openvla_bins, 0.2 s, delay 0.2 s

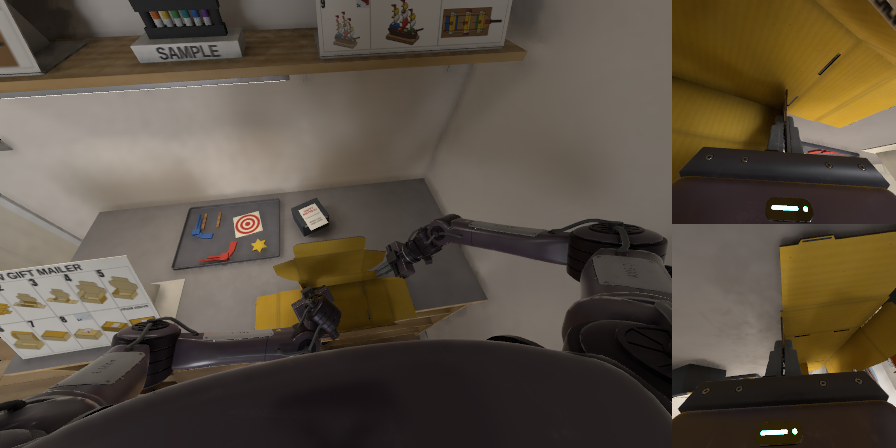R 150 169 780, -60 56 57, 15 78 -61, 2. L -96 234 729, -32 9 94, -84 43 -33, 2. Base. Head -9 54. Camera 1587, 0 -58 -82

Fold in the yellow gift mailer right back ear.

128 128 128 128 128 128 0 123 129 127 128 143 148 0 128 128 128 128 128
